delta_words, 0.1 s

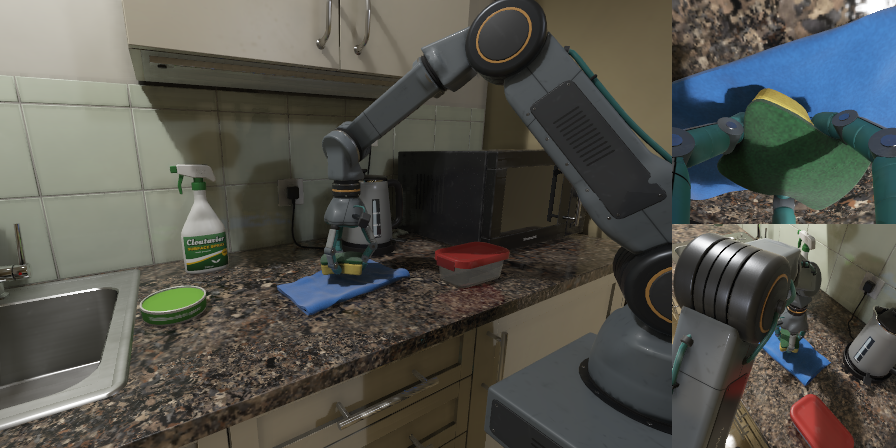R 20 244 676, 0 100 0, -99 0 16, 48, tips 0 -32 147, 28 16 147, -28 16 147. Camera 297, 0 22 97, 100 2 0

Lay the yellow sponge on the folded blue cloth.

R right 1 down 22 away 3 tipaway 0 close 12t500504499i496498499m503498499
